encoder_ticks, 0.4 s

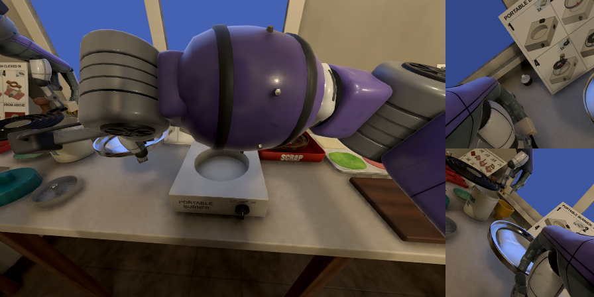R joints 140 4 -82 107 53 -77 74, 476 199 113, 24 17 -96, 79 54 29, 0, tips 18 38 106, 19 53 106, 7 44 63, -10 42 56. L joints 141 58 -63 67 77 -100 5, 580 429 192, -14 0 -99, -99 1 14, 19, tips 15 -30 124, 23 -64 125, 7 -64 124, -10 -43 56. Torso joints 257. Base. Head 3 33. Camera 219 5 299, 84 5 -54, 6 -100 0
3637,2096,1115,3270,2656,1174,2895,0,18,38,106,19,53,106,7,44,63,-10,42,56,3652,2709,1330,2805,2927,912,2107,19,15,-30,124,23,-64,125,7,-64,124,-10,-43,56,257,0,0,2048,2086,2421

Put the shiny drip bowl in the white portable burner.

3630,2162,1121,3343,2653,1170,2901,0,21,56,94,22,39,96,7,44,64,-10,43,56,3654,2706,1329,2804,2926,908,2109,4,16,-53,115,22,-55,123,6,-54,121,-10,-43,56,257,0,0,2048,2086,2421
